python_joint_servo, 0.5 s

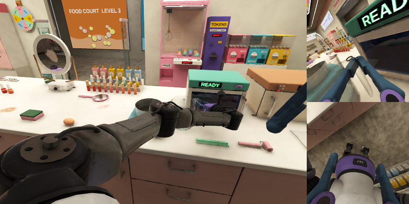R joints 118 -1 -67 88 -61 111 -80, 304 56 369, 0 0 -100, 0 -100 0, 100. L joints 73 27 -86 44 -3 -100 -87, 670 521 118, 12 99 -5, 97 -13 -19, 0. Torso joints 255. Camera 92 76 474, 50 73 -46, 82 -57 0
right.servo_j([2.055, -0.012, -1.161, 1.537, -1.063, 1.942, -1.393])
right.gripper.move(0.100)
left.servo_j([1.278, 0.463, -1.501, 0.765, -0.044, -1.740, -1.514])
left.gripper.move(0.000)
torso.move(0.255)

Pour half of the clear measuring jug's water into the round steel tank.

left.servo_j([1.262, 0.448, -1.503, 0.736, -0.044, -1.726, -1.516])
